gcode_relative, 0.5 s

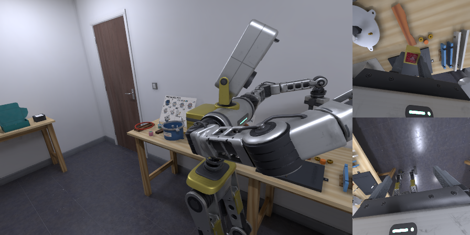R 500 -199 437, 0 0 -100, 0 -100 0, 110. L 317 611 271, 0 0 -100, 86 -51 0, 34. Base. Camera 362 -703 699, -62 71 -33, 77 63 -9

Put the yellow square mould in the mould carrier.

T2 G91 G1 X0.0 Y0.0 Z0.0 A0.0 B0.0 C0.0 S23.9
M100 (base) -105.4 -0.2 0.2
